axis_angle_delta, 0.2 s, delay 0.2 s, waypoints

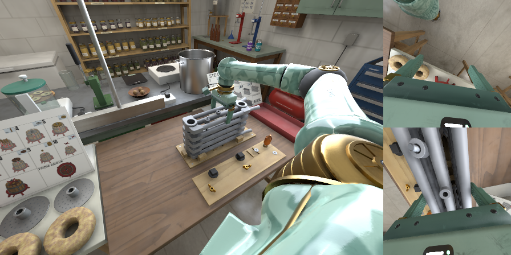R 435 -565 172, 1 2 -100, 96 -27 0, 101. L 299 397 290, -1 0 -100, -1 100 0, 110. Base. Head -46 40. Camera 139 -63 579, 53 -55 -65, -72 -69 0

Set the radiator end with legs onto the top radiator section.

right position: 0.0 0.1 -0.1; rotation: -0.64 -0.61 -0.46 0.2; gripper: 8.5
left position: -0.2 0.1 0.0; rotation: 0.37 -0.53 -0.76 0.6
base: 0.0 0.0 0.0
head: 0.2 0.1
